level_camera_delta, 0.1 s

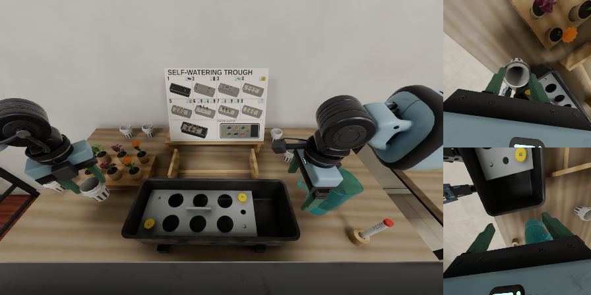R 203 373 220, 0 100 0, 0 0 100, 99. L -365 386 239, -1 100 0, 82 0 57, 50. Base. Head 0 46. Camera 1415, 0 72 70, 100 0 0

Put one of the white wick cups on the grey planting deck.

R500501500500500500500 L545501493500500499490 B500500500
